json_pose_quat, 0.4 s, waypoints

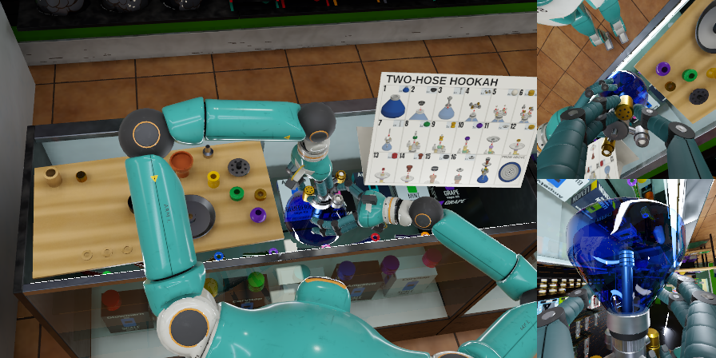R 408 32 87, 8 90 -42, -100 8 -2, 91, tips 0 -52 146, 12 63 148, -12 49 147. L 374 79 189, 1 -7 -100, 43 90 -6, 15, tips 0 16 145, 12 -16 147, -12 -16 147. Base. Camera -257 95 1190, 54 6 -84, 22 -97 7
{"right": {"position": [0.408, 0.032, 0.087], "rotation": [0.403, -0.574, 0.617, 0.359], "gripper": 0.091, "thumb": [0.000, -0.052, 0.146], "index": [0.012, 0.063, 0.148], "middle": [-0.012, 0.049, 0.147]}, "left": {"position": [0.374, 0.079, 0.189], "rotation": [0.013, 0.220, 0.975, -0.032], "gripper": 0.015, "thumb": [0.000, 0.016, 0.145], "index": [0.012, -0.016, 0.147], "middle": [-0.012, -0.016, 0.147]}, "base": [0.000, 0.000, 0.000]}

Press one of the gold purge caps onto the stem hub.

{"right": {"position": [0.408, 0.033, 0.078], "rotation": [0.396, -0.577, 0.618, 0.358], "gripper": 0.076, "thumb": [0.000, -0.034, 0.146], "index": [0.012, 0.049, 0.150], "middle": [-0.012, 0.035, 0.147]}, "left": {"position": [0.375, 0.116, 0.227], "rotation": [0.013, 0.220, 0.975, -0.033], "gripper": 0.027, "thumb": [0.000, 0.025, 0.145], "index": [0.012, -0.024, 0.147], "middle": [-0.012, -0.024, 0.147]}, "base": [-0.001, 0.000, 0.000]}
